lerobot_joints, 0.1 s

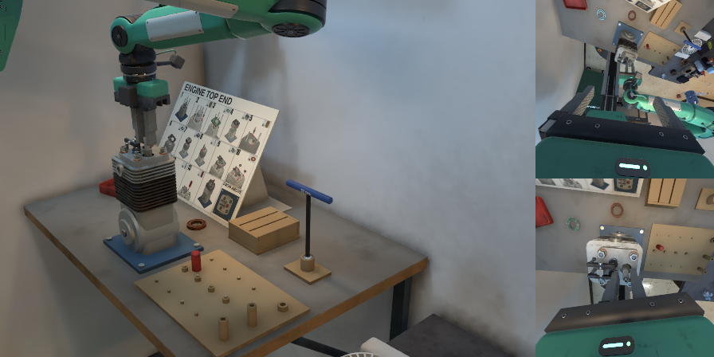R joints 75 37 -104 126 65 -79 -88, 392 -115 251, 0 0 -100, 2 -100 0, 20. L joints 112 -3 -119 50 -27 103 -135, 603 -61 559, -55 -7 -83, -1 -100 9, 110. Torso joints 820. Base. Camera -347 -987 610, 74 56 -38, 60 -80 -1
{"right_j1.pos": 74.7, "right_j2.pos": 37.0, "right_j3.pos": -104.4, "right_j4.pos": 126.3, "right_j5.pos": 65.4, "right_j6.pos": -79.2, "right_j7.pos": -88.0, "right_grip.pos": 19, "left_j1.pos": 111.7, "left_j2.pos": -3.5, "left_j3.pos": -118.9, "left_j4.pos": 50.4, "left_j5.pos": -27.1, "left_j6.pos": 102.9, "left_j7.pos": -134.9, "left_grip.pos": 100, "t1.pos": 820.1, "forward.pos": 0.0, "left.pos": 0.0, "turn_left.pos": 0.0}

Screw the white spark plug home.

{"right_j1.pos": 78.0, "right_j2.pos": 36.3, "right_j3.pos": -107.8, "right_j4.pos": 126.5, "right_j5.pos": 66.4, "right_j6.pos": -76.5, "right_j7.pos": -115.7, "right_grip.pos": 19, "left_j1.pos": 111.7, "left_j2.pos": -3.5, "left_j3.pos": -118.9, "left_j4.pos": 50.4, "left_j5.pos": -27.1, "left_j6.pos": 102.9, "left_j7.pos": -134.9, "left_grip.pos": 100, "t1.pos": 820.1, "forward.pos": 0.0, "left.pos": 0.1, "turn_left.pos": 0.0}
